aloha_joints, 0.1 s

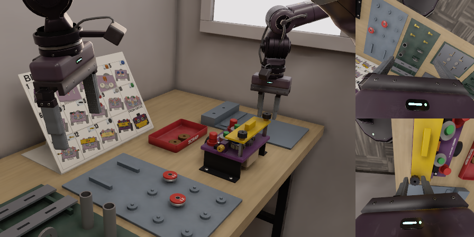R joints 109 68 -126 102 -71 3 -157, 440 -378 138, 0 0 -100, 99 16 0, 34. L joints 133 42 -138 90 -70 38 152, 523 285 304, -4 -14 -99, -36 93 -11, 110. Torso joints 843. Base. Camera 85 652 541, 51 -77 -38, -82 -57 3
[2.323, 0.737, -2.402, 1.568, -1.229, 0.660, 2.655, 1.00, 1.908, 1.192, -2.202, 1.785, -1.235, 0.056, -2.741, 0.31, 0.843, 0.000, 0.000, 0.000]

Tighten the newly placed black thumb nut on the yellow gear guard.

[2.323, 0.737, -2.402, 1.569, -1.229, 0.660, 2.655, 1.00, 1.900, 1.194, -2.195, 1.783, -1.236, 0.055, -2.688, 0.18, 0.843, 0.000, 0.000, 0.000]
